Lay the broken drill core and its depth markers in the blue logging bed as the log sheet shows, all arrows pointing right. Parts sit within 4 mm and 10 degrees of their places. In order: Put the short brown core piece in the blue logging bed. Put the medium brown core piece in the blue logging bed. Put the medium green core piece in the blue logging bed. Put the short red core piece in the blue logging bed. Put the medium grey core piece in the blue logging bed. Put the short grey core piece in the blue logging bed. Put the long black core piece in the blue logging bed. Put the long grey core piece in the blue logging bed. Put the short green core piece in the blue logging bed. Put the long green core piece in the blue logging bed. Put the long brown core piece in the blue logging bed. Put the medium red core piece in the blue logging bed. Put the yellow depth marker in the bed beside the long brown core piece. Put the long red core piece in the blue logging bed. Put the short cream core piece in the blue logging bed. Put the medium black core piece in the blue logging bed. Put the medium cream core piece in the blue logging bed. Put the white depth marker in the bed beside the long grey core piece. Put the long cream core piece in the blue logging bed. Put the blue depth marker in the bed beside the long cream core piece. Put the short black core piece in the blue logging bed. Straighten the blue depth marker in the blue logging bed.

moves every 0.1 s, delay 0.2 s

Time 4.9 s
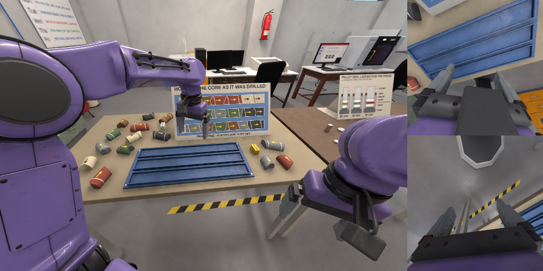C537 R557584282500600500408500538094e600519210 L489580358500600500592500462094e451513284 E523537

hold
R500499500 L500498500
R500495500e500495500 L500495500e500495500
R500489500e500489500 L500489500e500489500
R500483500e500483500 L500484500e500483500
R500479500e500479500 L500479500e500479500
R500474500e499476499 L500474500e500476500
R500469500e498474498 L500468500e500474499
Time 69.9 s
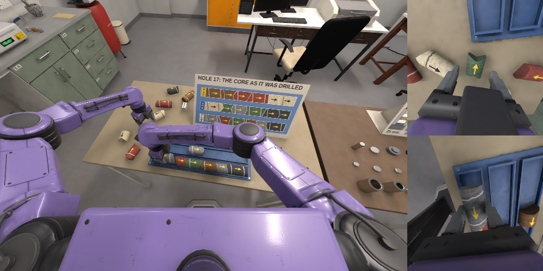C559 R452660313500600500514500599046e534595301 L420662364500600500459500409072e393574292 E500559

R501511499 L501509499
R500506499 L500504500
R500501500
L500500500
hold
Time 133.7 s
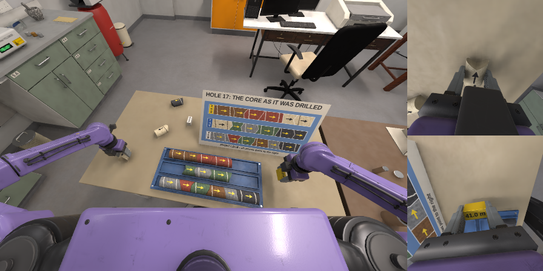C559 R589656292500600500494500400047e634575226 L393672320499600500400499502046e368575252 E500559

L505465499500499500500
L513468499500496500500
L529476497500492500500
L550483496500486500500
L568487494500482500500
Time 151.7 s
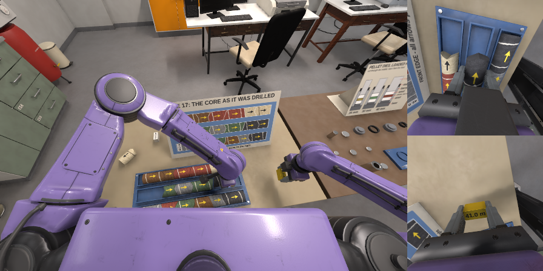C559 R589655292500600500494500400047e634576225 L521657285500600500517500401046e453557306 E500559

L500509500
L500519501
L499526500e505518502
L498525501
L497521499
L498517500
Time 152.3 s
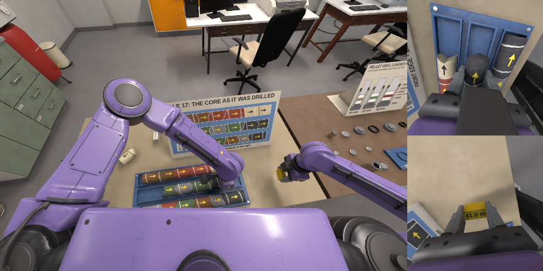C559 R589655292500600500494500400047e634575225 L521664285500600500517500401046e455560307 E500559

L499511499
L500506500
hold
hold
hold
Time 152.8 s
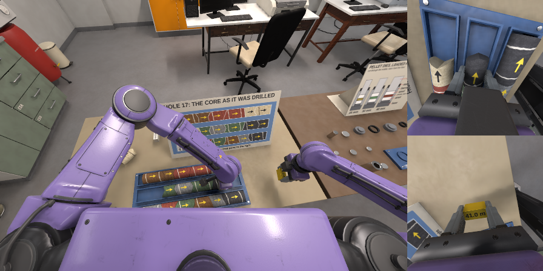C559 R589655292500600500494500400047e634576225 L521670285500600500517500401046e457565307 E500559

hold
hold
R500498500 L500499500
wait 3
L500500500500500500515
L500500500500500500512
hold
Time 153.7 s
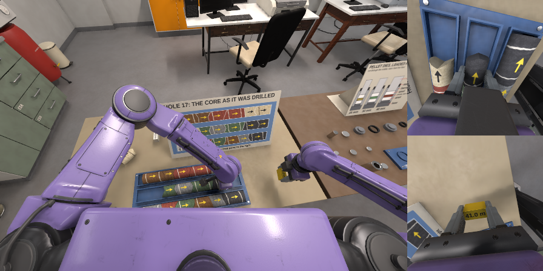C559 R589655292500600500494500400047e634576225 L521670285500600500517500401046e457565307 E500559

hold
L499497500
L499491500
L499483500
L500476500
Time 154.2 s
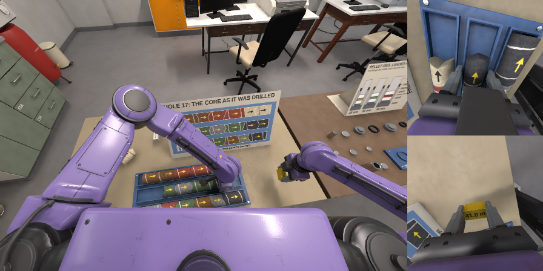C559 R589655292500600500494500400047e634576225 L520669285500600500517500401058e457565307 E500559

L497472501e488483500
L490474503500499500500
L476479507500496500500
L456485512500492500500
L439489517500489500500e440481499
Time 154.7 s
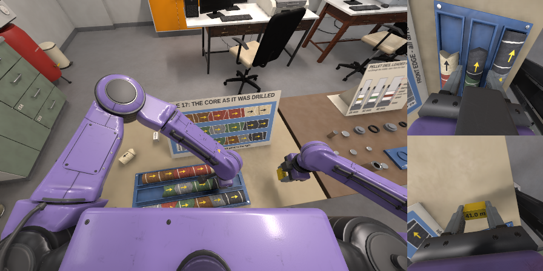C559 R588655292500600500494500400047e634576225 L518658286500600500517500402058e452558307 E500559

L429492519499487500500e429484495
L425494520499486500500e424487488
L424495520500486501500e424488481
L425496521500486501500e424492473
L425498521500487501500e426496466
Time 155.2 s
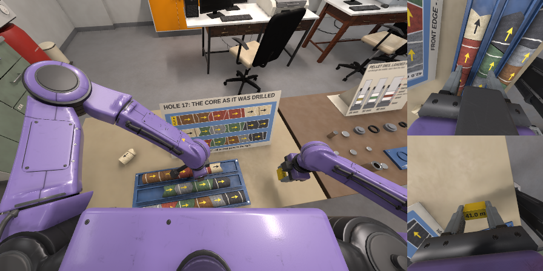C559 R589655292500600500494500400047e634576225 L494654292501600500532500405058e427550305 E500559

L424500521500486501500e428500458
L424501520500486501500e433504452
L424502520500486501500e438509446
L424504521500487501500e445515443
L424505521500486501500e452520441
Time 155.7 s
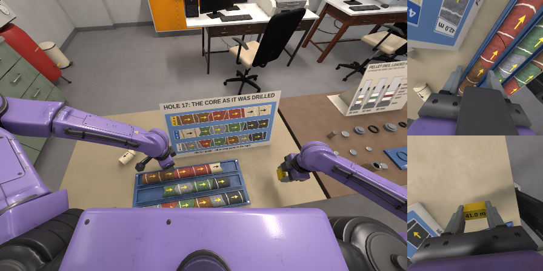C559 R589655292500600500494500400047e634576225 L458653302501600500554500416058e394549288 E500559

L424506521499486502500e460525443
L424508520499486502500
L423509521500486502500
L426510520500487501500
L434510518500488501500
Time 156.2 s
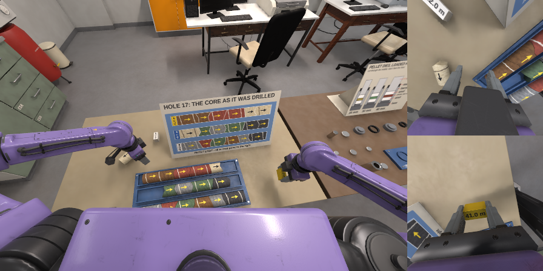C559 R589655292500600500494500400047e634576225 L424655311501600500570499429058e373558262 E500559

L446509514499491501500
L462507510500493502500
L475504506500496502500
hold
L495501501
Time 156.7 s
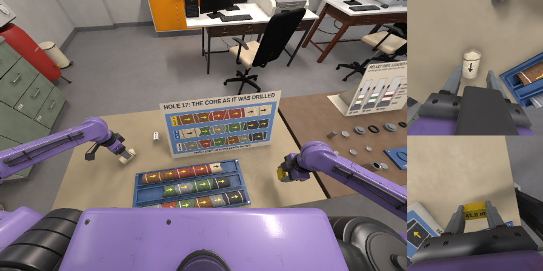C559 R589655292500600500494500400047e634576225 L400659317501600500580499440058e368568248 E500559

hold
hold
hold
hold
hold
hold
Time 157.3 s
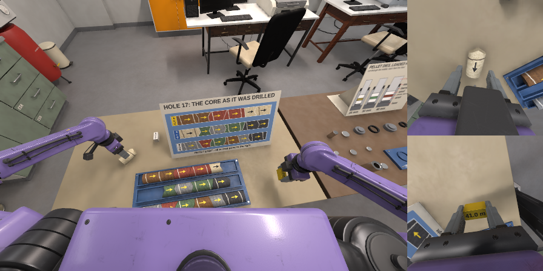C559 R589655292500600500494500400047e634576225 L398659317500600500581500441058e368569248 E500559

hold
L499499500
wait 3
L500509500500499500514
L501519500e502492514
L500527500
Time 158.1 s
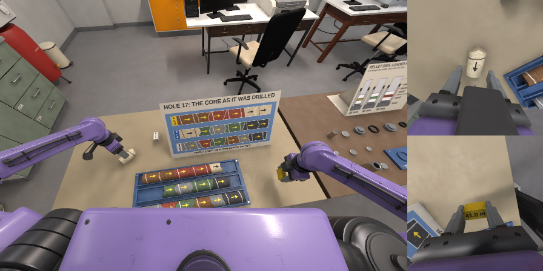C559 R589655292500600500494500400047e634576225 L398659317500600500581500441058e368569247 E500559

L501527500
L500522500
L500516500
L500509500
hold
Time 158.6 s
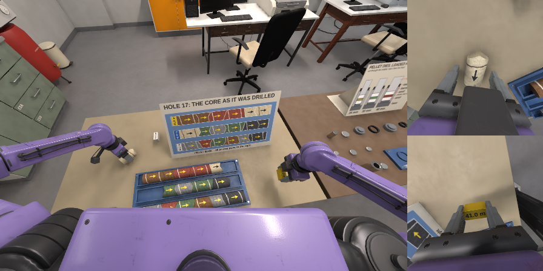C559 R589655292500600500494500400047e634576225 L398670317500600500581500442072e369565255 E500559

hold
L500500500
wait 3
L500500500500500500462
hold
hold
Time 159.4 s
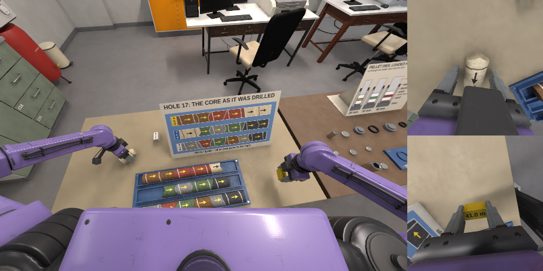C559 R589655292500600500494500400047e634576225 L398672317500600500581500442072e370565257 E500559

hold
L500495500
L500487500
L500476500
L500467500
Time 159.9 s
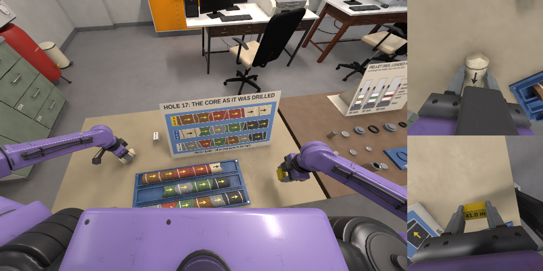C559 R589655292500600500494500400047e634576225 L398671317500600500581500442046e370565257 E500559

L504464498500503500500
L511469495500509500500
L524476490500521500500
L541483484500535500500e500499500
L554487481500547500500e503483515
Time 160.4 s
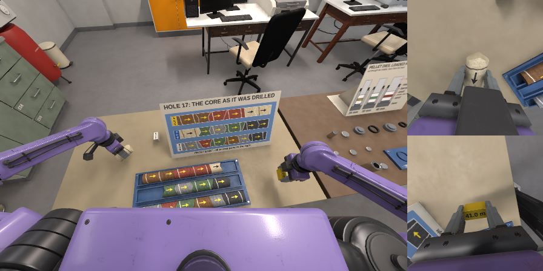C559 R589655292500600500494500400047e634576225 L399659317500600500579500439046e368570247 E500559

L563490479500554500500e508470530
L566492479500556500500e514466541
L567493480500557500500e520466549
L567494482499557499500e527470554
L567494484499557499500e534475557
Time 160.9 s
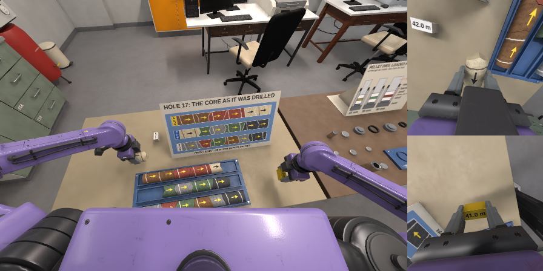C559 R589655292500600500494500400047e634576225 L424653308499600500514501401046e370562254 E500559

L568495487500556499500e541481558
L569496488500556499500e547487557
L570498490500556499500e553493555
L570498491500557499500e556499550
L570499494500557498500e558504545
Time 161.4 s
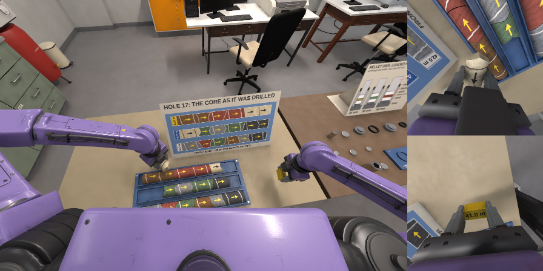C559 R589655292500600500494500400047e634576225 L451652303499600500439499420046e385551280 E500559

L570500496500557498500e559509539
L570501498500556499500e560514534
L570502500500556499500e559518528
L571502502500556499500e558522523
L571503504500557499500e558524517
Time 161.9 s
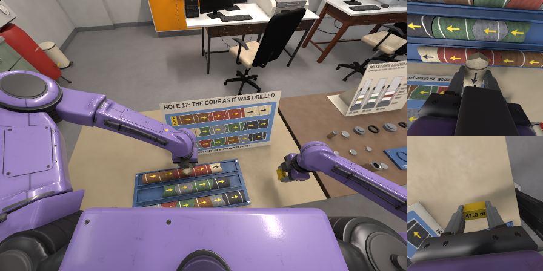C559 R589655292500600500494500400047e634576225 L485652301499600500400499505046e411552301 E500559

L571504506500557499500e556528513
L570505508500557499500e555531508
L565505509500553499500e552531503
L558505509500547498500e545529500
L545504507500537498500e534524498
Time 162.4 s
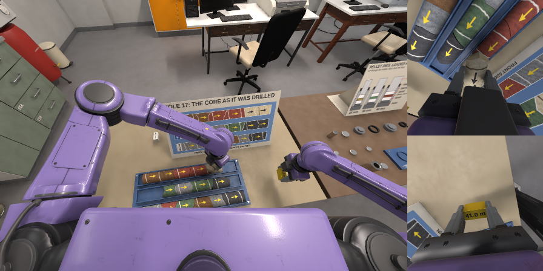C559 R589655292500600500494500400047e634576225 L516654303499600500440499580046e437564309 E500559

L532502506500526499500
L518502504500515499500
hold
hold
hold
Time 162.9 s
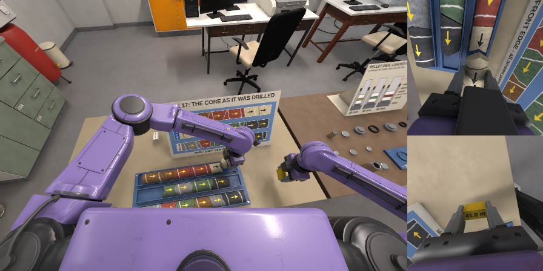C559 R589655292500600500494500400047e634576225 L532656306500600500483500598046e452573308 E500559

hold
hold
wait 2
L500510500
L500520499501500501500
L499527498
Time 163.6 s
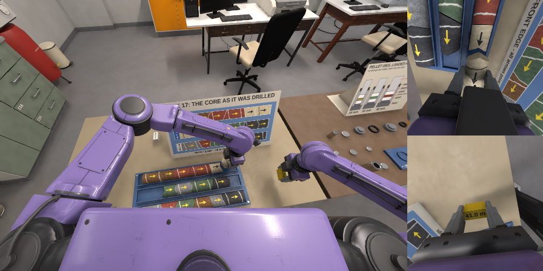C559 R589655292500600500494500400047e634576225 L532656306500600500483500599046e453573308 E500559

L498525498
L497521499
L498518500e499514498
L499511500e499511499
L499506500e499507499
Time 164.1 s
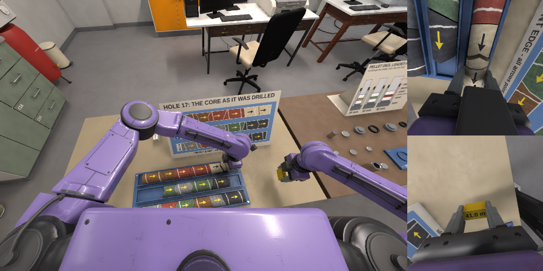C559 R589655292500600500494500400047e634576225 L532667306499600500483499599046e455578307 E500559

Le499501500
hold
hold
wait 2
L500500500500500500514
L500500500500500500512
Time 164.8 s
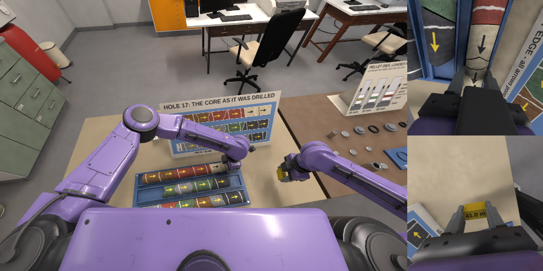C559 R589655292500600500494500400047e634576225 L531670306500600500483499599046e455582307 E500559

hold
hold
R502499500 L500496500
R505498499 L500489499
R512497498 L500480499
R520495497 L500473499
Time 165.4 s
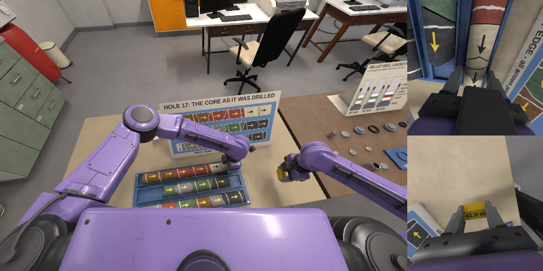C559 R589655292500600500494500400047e634576225 L532670306499600500483500599058e455581307 E500559

R527494496 L495471499500497500500
R532494496 L487474498500491500500
R533496495 L469480495500480500500e471478505
R532497496 L449485493500466500500e456473504
R532498495 L431489491499454500500e441471501
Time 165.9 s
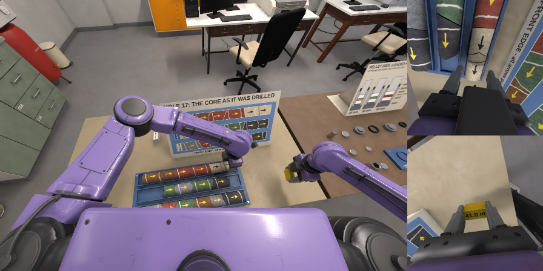C559 R596653291500600500494500400047e632576217 L531660306500600501481499598058e452574308 E500559

R532498496 L421492491499447500500e434469496
R532500495 L418494492499445500500e430471489
R532501496 L417495494500445501500e429473481
R533503495 L417497497500445501500e428479474
R533504496 L417498500499444501500e426484465
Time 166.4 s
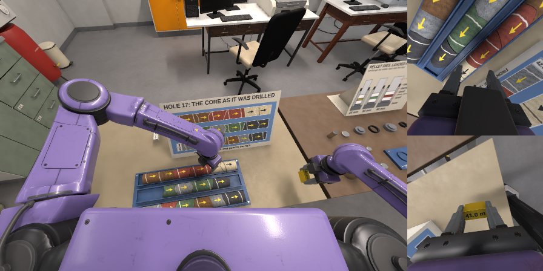C559 R613652289500600500494500400047e629576209 L502654302501600501423500564058e427561307 E500559

R531504496 L418500505499444500500e427490457
R526505496 L418501510499444501500e431497450
R521504497 L420502517500445501500e436503445
R514503498 L422503525499445501500e446508445
R509502499 L428505537500445501500e462509455
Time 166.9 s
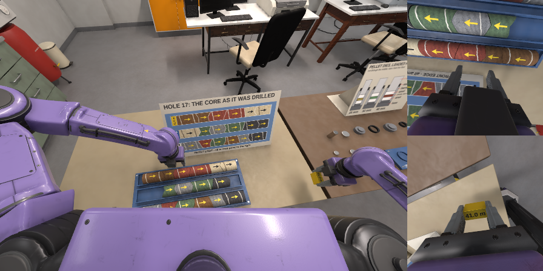C559 R627654287500600500494500400047e628577206 L466652302501600501401501484058e394554290 E500559

L437507550499444501500e480507474
L450508562499444501500e500502500
L466509572499444501500e517496523
L483509574500448501500e528497537
L496509569501454501500e534499541
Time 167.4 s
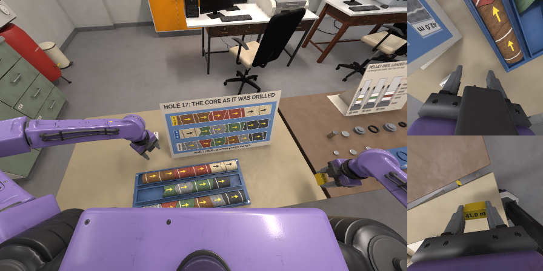C559 R631654287500600500494500400047e628578206 L436654319501600500448500415058e379558274 E500559

L504507554501464501500e531502535
L505505537501475501500
L504503521501485500500
L501502510
hold
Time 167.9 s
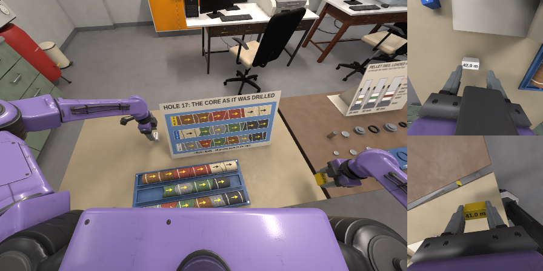C559 R631655287500600500494500400047e627578205 L432658346500600500511500401058e391557288 E500559

hold
hold
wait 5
R500501500
R500502500
hold
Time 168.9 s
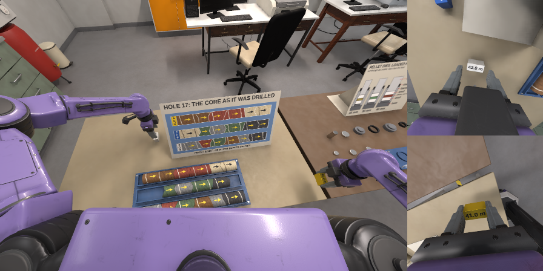C559 R631655287500600500494500400047e627578206 L432659349500600500516500401058e392558290 E500559

hold
hold
L500510499500499500514
L500520498
L499529498
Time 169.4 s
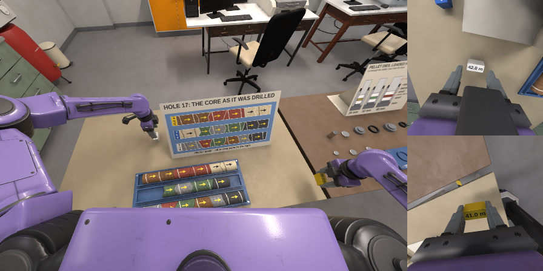C559 R631656287500600500494500400047e627578206 L432659349500600500516500401058e392558290 E500559

L499528499
L499524499
L500517499500500500500
L501510500
hold
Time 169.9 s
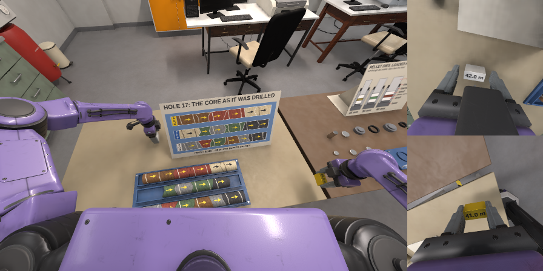C559 R631655287500600500494500400047e627578206 L432670348500600500517500402072e395562293 E500559

hold
hold
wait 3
L499500500500500500462
hold
hold
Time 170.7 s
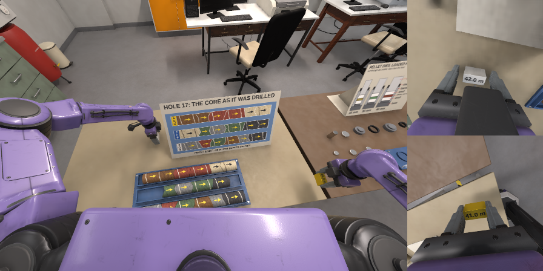C559 R631656287500600500494500400047e627578206 L432672348500600500517500402072e396564294 E500559

hold
R496499502500498500500 L500495500e497501498
R489498506500494500500 L500487500
R474496514500486500500 L500476500
R457495523500477500500 L500468500
R442494529500469500500 L499467498
